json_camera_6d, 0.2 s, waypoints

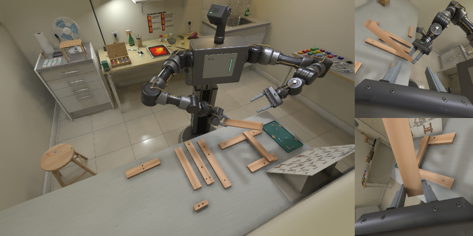R 312 26 1023, 80 38 47, -36 92 -13, 39. L 449 -72 918, -83 46 31, -35 -87 34, 62. Base. Camera 975, -2 -69 -73
{"right": {"position": [0.312, 0.026, 1.023], "rotation": [0.481, 0.061, -0.875, -0.359, 0.924, -0.133], "gripper": 0.039}, "left": {"position": [0.449, -0.072, 0.918], "rotation": [-0.424, -0.173, -0.889, -0.353, -0.872, 0.338], "gripper": 0.062}, "base": [0.000, 0.000, 0.000]}

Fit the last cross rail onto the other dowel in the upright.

{"right": {"position": [0.319, 0.056, 1.038], "rotation": [0.526, 0.207, -0.825, -0.553, 0.820, -0.147], "gripper": 0.030}, "left": {"position": [0.486, -0.067, 0.942], "rotation": [-0.565, -0.109, -0.818, -0.475, -0.768, 0.430], "gripper": 0.062}, "base": [0.000, 0.000, 0.000]}
